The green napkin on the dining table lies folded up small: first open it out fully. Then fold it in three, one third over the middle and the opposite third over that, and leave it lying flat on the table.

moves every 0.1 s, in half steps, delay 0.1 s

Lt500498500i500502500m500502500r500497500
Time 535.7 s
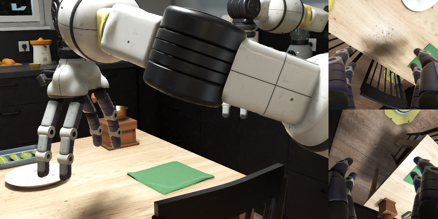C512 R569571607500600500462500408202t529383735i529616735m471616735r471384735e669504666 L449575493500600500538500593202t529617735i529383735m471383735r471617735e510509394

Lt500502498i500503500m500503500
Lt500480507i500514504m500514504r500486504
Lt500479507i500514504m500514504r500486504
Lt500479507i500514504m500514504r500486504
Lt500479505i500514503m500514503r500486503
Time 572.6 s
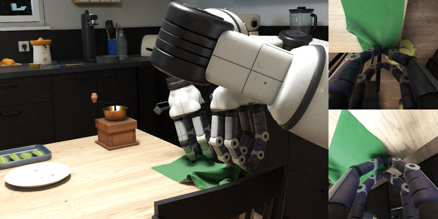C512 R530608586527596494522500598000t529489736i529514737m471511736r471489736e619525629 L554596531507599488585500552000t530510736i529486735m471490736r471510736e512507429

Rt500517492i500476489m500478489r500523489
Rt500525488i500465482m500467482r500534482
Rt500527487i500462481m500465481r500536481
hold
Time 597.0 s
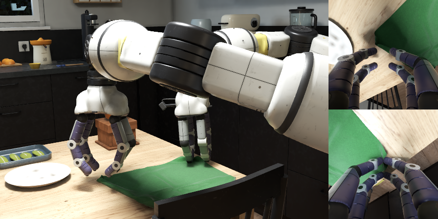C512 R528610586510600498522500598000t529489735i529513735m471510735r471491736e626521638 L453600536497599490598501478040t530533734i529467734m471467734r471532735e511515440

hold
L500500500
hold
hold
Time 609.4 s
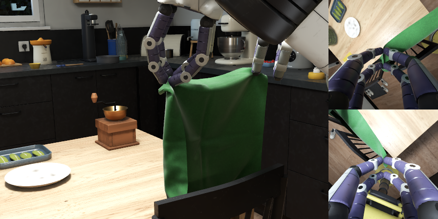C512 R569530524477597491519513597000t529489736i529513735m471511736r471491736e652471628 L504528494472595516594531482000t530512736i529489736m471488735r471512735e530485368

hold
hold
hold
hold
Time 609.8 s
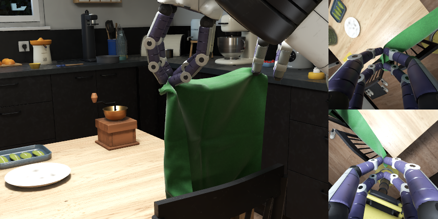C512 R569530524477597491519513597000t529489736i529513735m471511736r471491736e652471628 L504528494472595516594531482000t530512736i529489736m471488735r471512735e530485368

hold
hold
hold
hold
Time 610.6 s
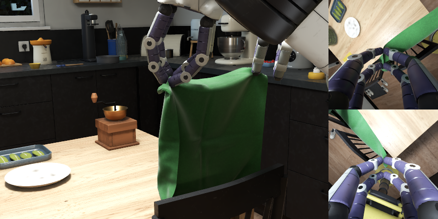C512 R569530524477597491519513597000t529489736i529513735m471511736r471491736e652471628 L504528494472595516594531482000t530512736i529489736m471488735r471512735e530485368

hold
hold
hold
hold
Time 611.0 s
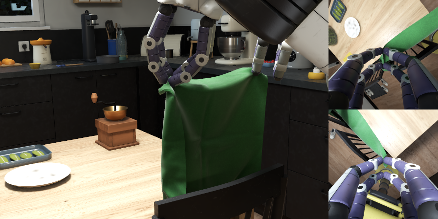C512 R569530524477597491519513597000t529489736i529513735m471511736r471491736e652471628 L504528494472595516594531482000t530512736i529489736m471488735r471512735e530485368

hold
hold
hold
hold
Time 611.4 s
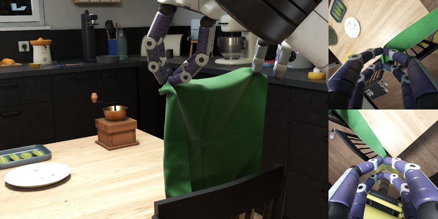C512 R569530524477597491519513597000t529489736i529513735m471511736r471491736e652471628 L504528494472595516594531482000t530512736i529489736m471488735r471512735e530485368

hold
hold
hold
hold
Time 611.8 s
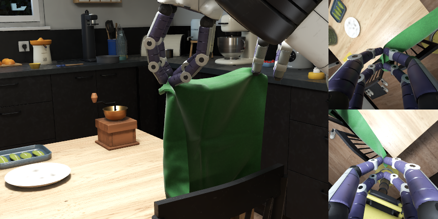C512 R569530524477597491519513597000t529489736i529513735m471511736r471491736e652471628 L504528494472595516594531482000t530512736i529489736m471488735r471512735e530485368

hold
hold
hold
hold
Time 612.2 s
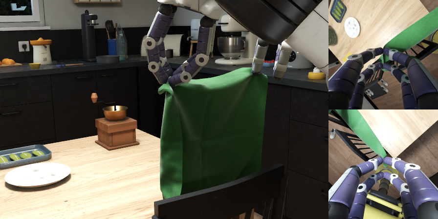C512 R569530524477597491519513597000t529489736i529513735m471511736r471491736e652471628 L504528494472595516594531482000t530512736i529489736m471488735r471512735e530485368

hold
hold
hold
hold
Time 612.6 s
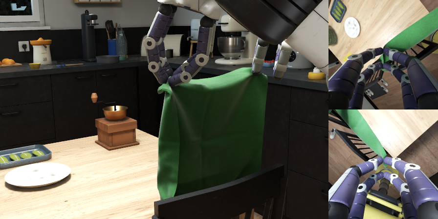C512 R569530524477597491519513597000t529489736i529513735m471511736r471491736e652471628 L504528494472595516594531482000t530512736i529489736m471488735r471512735e530485368

hold
hold
hold
hold
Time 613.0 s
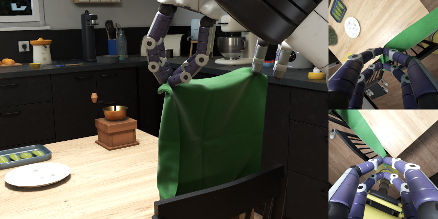C512 R569530524477597491519513597000t529489736i529513735m471511736r471491736e652471628 L504528494472595516594531482000t530512736i529489736m471488735r471512735e530485368

hold
hold
hold
hold
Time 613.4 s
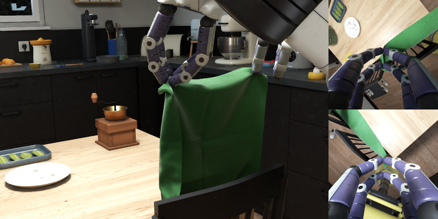C512 R569530524477597491519513597000t529489736i529513735m471511736r471491736e652471628 L504528494472595516594531482000t530512736i529489736m471488735r471512735e530485368

hold
hold
L500502500500502500500
R501506502500494500500 L501506497500514500500
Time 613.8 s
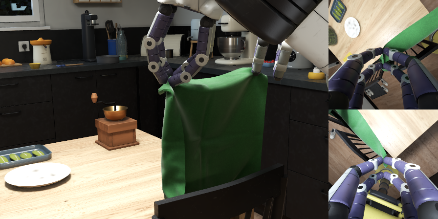C512 R569530524477597491519513597000t529489736i529513735m471511736r471491736e652471628 L504528494472595516594531482000t530512736i529489736m471488735r471512735e530485368

R499510503499488498500 L500512496499526498500
R499514505499486498500t500515494i500480492m500480491r500521491 L499516494499532498500t500485494i500521491m500518493r500483493
R498516508499486498500t500517492i500477489m500477489r500524488 L497516495499534498500t500483492i500524489m500521491r500480491e493524481
R500516507501486497500t500519491i500474488m500473487r500527487 L498516492496532498500t500480491i500527487m500524489r500477489
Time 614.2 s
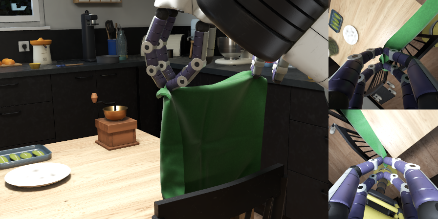C512 R569532524479597489511514598000t529489736i529513736m471511736r471491736e651473630 L504530493476595521588530464000t530512736i529489736m471488735r471512735e528489365

R499514505500486496500t500521490i500471486m500470486r500530485 L498516492496532498500t499478490i500530485m500527487r500474487
R499516505500486496500t500523488i500468484m500468483r500533482 L496518493499532498500t499476488i500533483m500530485r500471485
R499516505501486497500t500526487i500465482m500465481r500536480 L497516495499532498500t499474487i500536481m500533483r500468483
R500516504501486497500 L498514492499532498500
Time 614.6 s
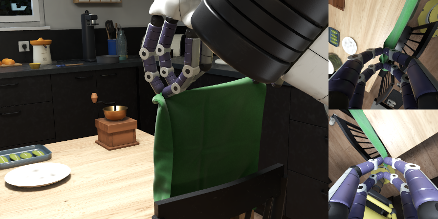C512 R569536526482597487500514599000t529489736i529513735m471510736r471491736e649478632 L504534492483596524577528442000t530511736i529489736m471488735r471512735e526495362

R500516507501486497500 L496516493496530498500e495518491
R498516508501486497500 L495516491496530498500e496514493
R500516507500486496500 L496514493497532499500
R500516504501486497500 L495514491497532499500
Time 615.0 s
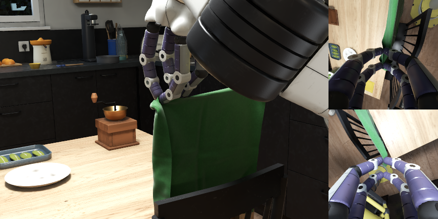C512 R569539527486598485489513598000t530489736i529513735m471510735r471491736e646482634 L504537490490596526560526425000t530511736i529489736m471488735r471512735e525499360

R499516505501486497500 L493518492497532499500m500532483
R499514505501486497500 L493518492497532499500
R499512505501488497500 L492516491496528500500
R502508503 L495508491498518501500
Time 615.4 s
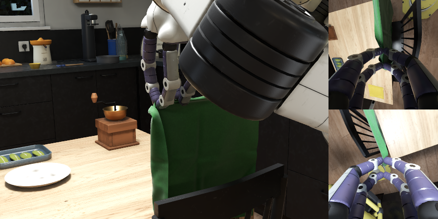C512 R569543528489598484478514597000t530489736i529513735m471510735r471491736e643488636 L503541488498597525538524411000t530511736i529489735m471488735r471512735e522505359

hold
L499500498
L497500499498498501500
hold
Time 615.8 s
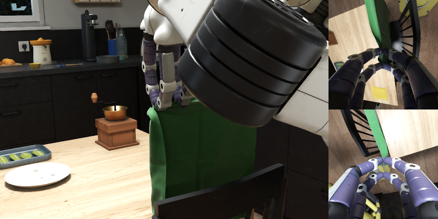C512 R569543528489598484477514596000t530489736i529513735m471510735r471491736e643488636 L503541488498597526535525410000t530511736i529489735m471488735r471512735e522506359

hold
hold
hold
hold
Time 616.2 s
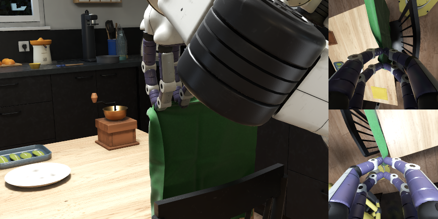C512 R569543528490598484477514596000t530489736i529513735m471510735r471491736e643488636 L503542488498597525535524410000t530511736i529489735m471488735r471512735e522505359

hold
hold
hold
hold
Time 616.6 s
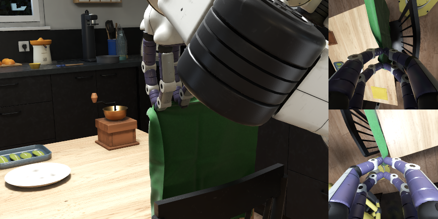C512 R569543528490598484477514596000t530489736i529513735m471510735r471491736e643488636 L503542488498597525535524410000t530511736i529489735m471488735r471512735e522505359

hold
hold
hold
hold
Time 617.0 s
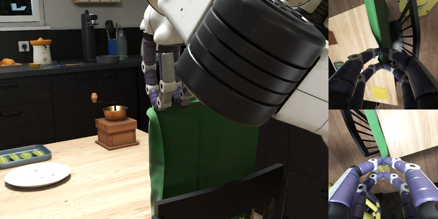C512 R569543528490598484477514596000t530489736i529513735m471510735r471491736e643488636 L503542488498597525535524410000t530511736i529489735m471488735r471512735e522505359

hold
hold
hold
hold
